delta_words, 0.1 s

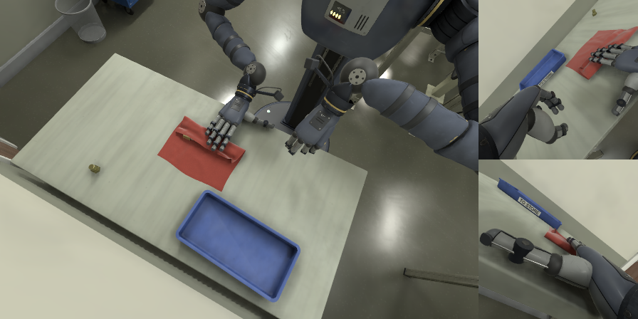R 5 700 346, -19 88 -44, -45 -47 -76, 96, tips 122 4 34, 27 144 97, 5 153 102, -18 146 96, -39 124 83. L 190 573 275, 0 100 0, 68 0 73, 25, tips 15 -27 124, 24 -67 125, 7 -67 126, -10 -40 66, -21 -39 60. Camera 1536, 4 93 36, 100 -5 0

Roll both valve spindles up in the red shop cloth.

R right 5 away 10 tipaway 0 close 1t500500500i500500500m500500500r500499501l500499502 L right 0 close 1t500499500m500500500r500500499l500500500
